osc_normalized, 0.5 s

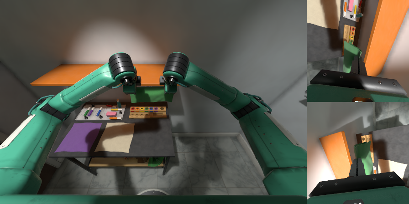R 585 -71 461, 62 0 -79, -79 -1 -62, 2. L 580 100 462, 62 0 -78, 78 0 62, 2. Base. Head 0 43. Camera 140 1 771, 73 0 -68, 0 -100 0

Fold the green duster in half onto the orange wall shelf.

[0.160, 0.007, 0.487, -0.004, -0.134, -0.001, 1.00, 0.161, -0.005, 0.489, 0.001, -0.127, -0.001, 1.00, 0.000, 0.000, 0.000, 0.000, 0.000]
